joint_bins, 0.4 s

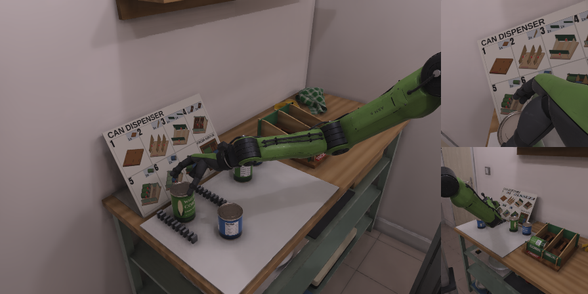R joints 14 40 81 -48 111, 612 -526 942, 78 7 -62, 9 -100 0, 92, tips 15 -7 125, 23 100 126, 6 101 126, -10 40 66. Torso joints 747. Base. Camera 839 242 1541, -36 -78 -52, -90 44 -2

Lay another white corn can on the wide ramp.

129 128 128 128 127 245 128 128 128 128 128 128 128 128 128 128 128 128 96 128 128 128
